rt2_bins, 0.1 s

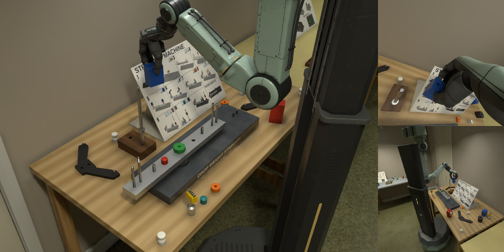R 411 -235 306, -1 -1 -100, 59 -80 0, 35, tips 20 29 148, 31 83 150, 8 83 150, -14 51 67. Base. Camera 209 894 895, 6 -80 -59, -100 -7 1

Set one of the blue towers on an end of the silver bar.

0 117 124 129 134 126 131 212 128 128 128 128 128 128 128 128 128 128 128 128 128 128 128
